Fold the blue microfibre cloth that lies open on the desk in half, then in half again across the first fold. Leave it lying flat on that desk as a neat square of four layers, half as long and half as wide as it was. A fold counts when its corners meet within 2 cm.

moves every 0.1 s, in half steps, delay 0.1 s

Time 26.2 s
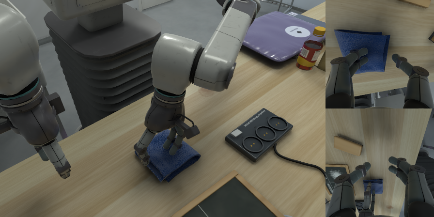C543 R452596311500600500434500575041t500471645i512528647m488528647e365510335 L497617331484598487425479437055t500537645i512465647m488465647e551557422

L495456536508502488500
L494474551509500487500
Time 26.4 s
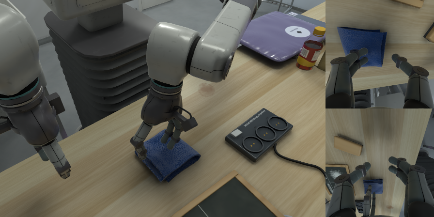C543 R452596311500600500434500575041t500471645i512528647m488528647e365510336 L496612332486598489425482436054t500537645i512465647m488465647e552554421

L495502554511500488500
L494528548511500491500
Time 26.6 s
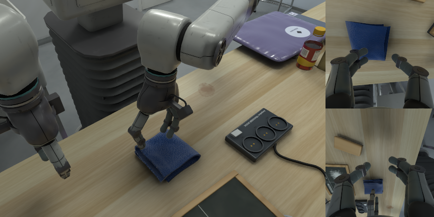C543 R452596311500600500434500575041t500471645i512528647m488528647e365510336 L496609338491599492424488436054t500537645i512465647m488465647e553552421

L495546536509500490500
L497552521509500490500e477522493
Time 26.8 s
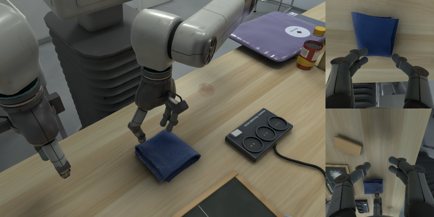C543 R452596311500600500434500575041t500471645i512528647m488528647e365510335 L495612343495600496424493436054t500537645i512465647m488465647e554553422

L498550511507500493500
L499540504
